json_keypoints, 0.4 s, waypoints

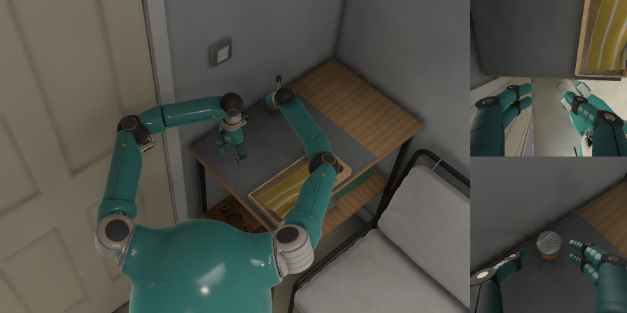R 807 -186 78, 66 13 -74, 19 -98 0, 62, tips 0 -40 145, 12 39 146, -12 39 146. L 477 -48 159, 0 0 -100, -74 -68 0, 49, tips 0 34 146, 12 -33 146, -12 -33 146. Base. Camera -665 -126 1604, 62 4 -79, 6 -100 1
{"right": {"points": [728.0, -200.9, 167.5, 799.1, -145.5, 78.3, 814.5, -226.2, 78.3], "thumb": [0.0, -40.3, 145.4], "index": [11.5, 39.0, 146.4], "middle": [-11.5, 39.0, 146.4]}, "left": {"points": [476.9, -48.0, 279.1, 450.9, -71.1, 159.1, 502.1, -24.1, 159.1], "thumb": [0.0, 34.0, 145.8], "index": [11.5, -32.6, 146.5], "middle": [-11.5, -32.6, 146.4]}, "base": [0.0, 0.0, 0.000]}

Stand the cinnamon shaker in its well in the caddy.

{"right": {"points": [739.9, -199.7, 148.7, 812.2, -150.1, 59.5, 825.4, -219.4, 59.6], "thumb": [0.0, -34.6, 145.4], "index": [11.5, 34.7, 146.4], "middle": [-11.5, 34.7, 146.4]}, "left": {"points": [477.0, -48.0, 279.2, 450.7, -71.2, 159.2, 502.4, -23.8, 159.2], "thumb": [0.0, 34.3, 145.8], "index": [11.5, -33.0, 146.5], "middle": [-11.5, -32.9, 146.4]}}
